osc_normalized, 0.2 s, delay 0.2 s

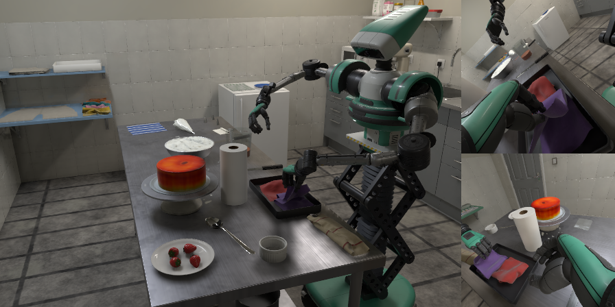R 423 -261 1076, -12 71 -69, 99 17 0, 26, tips 15 26 124, 21 67 125, 4 67 125, -12 68 122, -28 70 109. L 434 79 925, -2 -22 -98, 8 97 -22, 0, tips 13 -39 125, 23 -50 126, 4 -50 126, -13 -47 122, -28 -49 110. Base. Camera 1147 1364 1594, -31 -89 -34, -94 33 -1

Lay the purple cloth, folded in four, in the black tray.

[0.000, 0.000, 0.000, 0.000, 0.000, 0.000, 0.46, 0.000, 0.000, 0.000, 0.000, 0.000, 0.000, 0.000, 0.000, 0.000, 0.000, 0.000, 0.000, 0.000, 0.000, 0.000, -0.004, 0.042, -0.050, -0.020, -0.001, -0.002, 0.99, 0.000, 0.000, 0.000, 0.000, 0.000, 0.000, 0.000, 0.000, 0.000, 0.000, 0.000, 0.000, 0.000, 0.000, 0.000, 0.000, 0.000, 0.000]
